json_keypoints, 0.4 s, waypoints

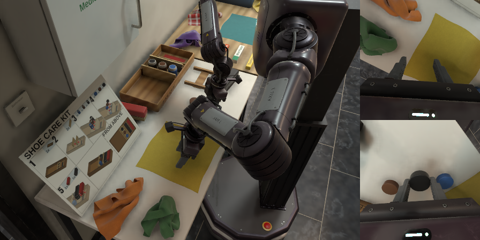R 258 -73 810, 16 8 -98, -44 90 0, 43. L 353 265 893, 34 4 -94, 10 -99 0, 59. Base. Camera 280 893 1781, 8 -67 -74, -99 -12 0
{"right": {"points": [238.7, -82.5, 928.4, 271.5, -101.4, 810.2, 243.7, -44.6, 810.3]}, "left": {"points": [311.8, 260.3, 1006.2, 356.8, 225.3, 893.4, 348.8, 304.1, 893.6]}, "base": [0.0, 0.0, 0.000]}

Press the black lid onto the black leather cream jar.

{"right": {"points": [334.0, -174.1, 980.5, 357.5, -199.7, 862.6, 353.6, -146.4, 862.4]}, "left": {"points": [311.7, 259.6, 1006.4, 356.8, 224.6, 893.7, 348.9, 303.4, 893.9]}, "base": [-0.2, 0.0, 0.000]}
